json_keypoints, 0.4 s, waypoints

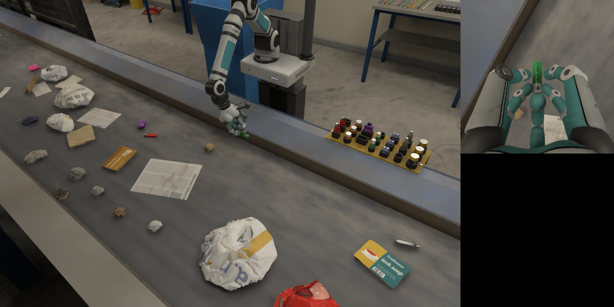R 546 191 204, -19 28 -94, 91 -30 -27, 28, tips 0 -30 147, 30 -10 146, 10 11 148, 13 -17 93, -13 -6 148. Base. Camera 1474 1055 1189, -53 -53 -66, -65 75 -8
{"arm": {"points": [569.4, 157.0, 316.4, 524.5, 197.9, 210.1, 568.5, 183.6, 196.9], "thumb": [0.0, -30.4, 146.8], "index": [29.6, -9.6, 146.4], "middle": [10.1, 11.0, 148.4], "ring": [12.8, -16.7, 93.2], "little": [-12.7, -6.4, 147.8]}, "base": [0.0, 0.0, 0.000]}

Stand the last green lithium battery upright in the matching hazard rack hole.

{"arm": {"points": [496.4, 281.4, 357.4, 466.3, 295.5, 240.9, 499.1, 292.1, 236.8], "thumb": [0.0, -30.2, 146.2], "index": [29.3, -9.4, 146.2], "middle": [0.0, 1.6, 141.1], "ring": [12.6, -16.9, 93.7], "little": [-1.5, 0.0, 140.9]}, "base": [0.0, 0.1, 0.000]}
